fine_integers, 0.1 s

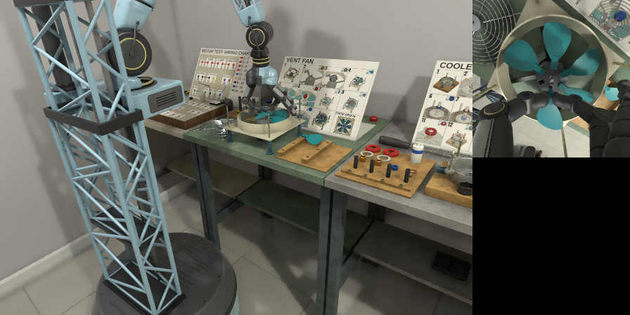R 429 -257 923, 4 3 -100, 45 -89 -1, 5, tips 0 -16 158, 30 116 163, 0 12 160, -30 117 163. Camera -541 -923 1322, 68 58 -45, 61 -79 -8
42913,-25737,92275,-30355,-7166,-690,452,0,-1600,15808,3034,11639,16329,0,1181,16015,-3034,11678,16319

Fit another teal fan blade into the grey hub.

42696,-25854,92056,-30519,-6438,-1185,0,0,-1279,15568,3034,11667,16309,0,582,15707,-3034,11707,16298
